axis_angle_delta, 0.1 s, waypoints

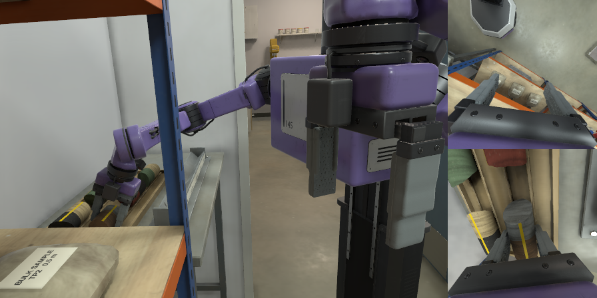R 582 -163 37, 37 -15 -92, -84 37 -40, 51. L 329 401 270, 0 0 -100, 0 100 0, 94. Base. Camera 527 618 403, -30 -91 -27, -94 33 -5

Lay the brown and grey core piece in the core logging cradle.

right position: -0.2 0.0 1.2; rotation: 0.25 -0.28 -0.92 0.5; gripper: 4.1
left position: 0.0 0.0 0.0
base: 0.0 0.0 0.0
